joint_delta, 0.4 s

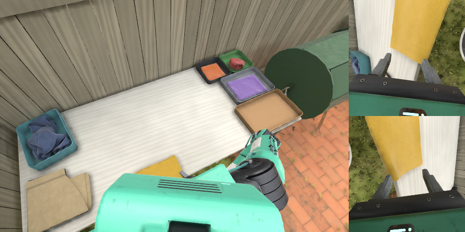R joints 28 46 -114 133 -35 -91 17, 256 -160 87, 71 7 -70, 70 0 72, 69. L joints 14 40 -98 131 -37 -90 4, 259 112 87, 71 -7 -70, -70 0 -72, 70. Torso joints 804. Base. Camera 79 4 1067, 47 -25 -85, -44 -90 2

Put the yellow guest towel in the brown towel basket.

R421475454397262444557501 L445492435401251488590501 B500500500
